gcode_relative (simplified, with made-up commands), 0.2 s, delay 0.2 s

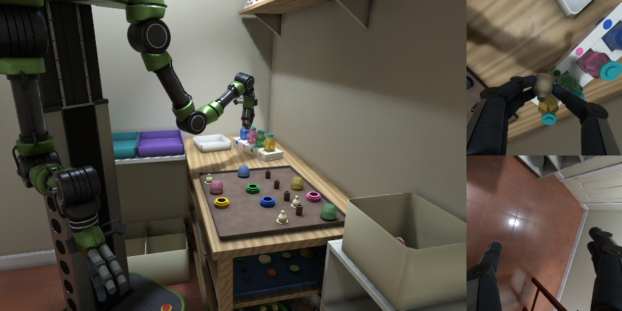R 471 -319 856, 66 -17 -73, 71 -18 68, 126, tips 0 -75 146, 12 74 147, -12 74 147. L 199 754 972, 0 -1 -100, -13 99 -1, 20, tips 0 18 145, 12 -19 146, -12 -18 147. Base. Camera 994 -642 1350, -51 80 -32, 84 54 0

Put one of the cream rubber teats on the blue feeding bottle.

T2 G91 G1 X-25.2 Y34.6 Z0.8 A0.0 B0.1 C4.1 S5.3
